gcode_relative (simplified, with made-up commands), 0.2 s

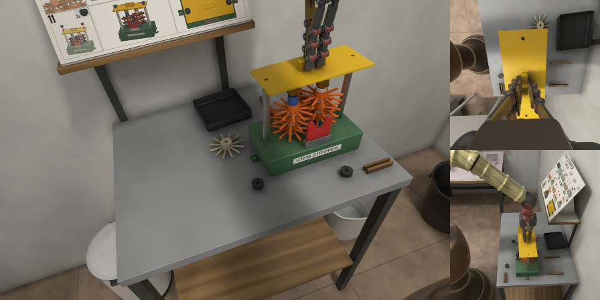R 617 -12 257, 0 0 -100, 100 8 0, 13. Base. Camera 125 263 545, 70 -9 -71, -24 -97 -11

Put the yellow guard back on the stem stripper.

G91 G1 X-0.1 Y-0.6 Z-2.7 A0.0 B0.0 C0.0 S6.9
